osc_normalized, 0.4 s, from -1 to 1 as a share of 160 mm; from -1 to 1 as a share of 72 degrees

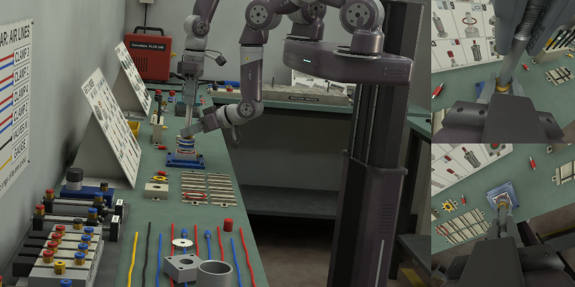R 436 -123 201, 0 -1 -100, -44 -90 0, 19. L 436 -123 102, 68 -57 -47, -64 -77 0, 32. Base. Camera 951 1854 543, -29 -93 -22, -96 27 9

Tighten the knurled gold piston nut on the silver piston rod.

[0.000, 0.000, 0.000, 0.002, 0.002, 0.703, 1.00, -0.004, -0.001, -0.002, 0.000, 0.000, 0.000, 0.54, 0.000, 0.000, 0.000]
